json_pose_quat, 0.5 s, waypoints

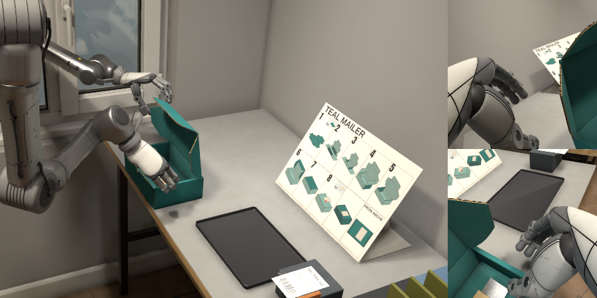R 466 -18 853, 50 34 -80, 29 -93 -22, 43, tips 14 21 134, 25 81 136, 7 80 135, -11 81 132. L 553 306 912, 41 -48 -77, -77 26 -58, 58, tips 12 -13 134, 24 -88 135, 7 -88 135, -12 -89 131. Base. Camera -51 -1369 1775, 40 77 -50, 91 -42 8
{"right": {"position": [0.466, -0.018, 0.853], "rotation": [0.148, -0.942, -0.112, -0.281], "gripper": 0.043, "thumb": [0.014, 0.021, 0.134], "index": [0.025, 0.081, 0.136], "middle": [0.007, 0.080, 0.135], "ring": [-0.011, 0.081, 0.132]}, "left": {"position": [0.553, 0.306, 0.912], "rotation": [0.048, -0.506, 0.793, -0.334], "gripper": 0.058, "thumb": [0.012, -0.013, 0.134], "index": [0.024, -0.088, 0.135], "middle": [0.007, -0.088, 0.135], "ring": [-0.012, -0.089, 0.131]}, "base": [0.000, 0.000, 0.000]}

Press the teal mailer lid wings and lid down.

{"right": {"position": [0.483, -0.009, 0.797], "rotation": [0.158, -0.945, 0.017, -0.285], "gripper": 0.033, "thumb": [0.015, 0.028, 0.134], "index": [0.025, 0.073, 0.136], "middle": [0.007, 0.074, 0.135], "ring": [-0.011, 0.074, 0.132]}, "left": {"position": [0.553, 0.305, 0.912], "rotation": [0.048, -0.507, 0.794, -0.334], "gripper": 0.059, "thumb": [0.012, -0.014, 0.134], "index": [0.025, -0.087, 0.135], "middle": [0.006, -0.089, 0.135]}}
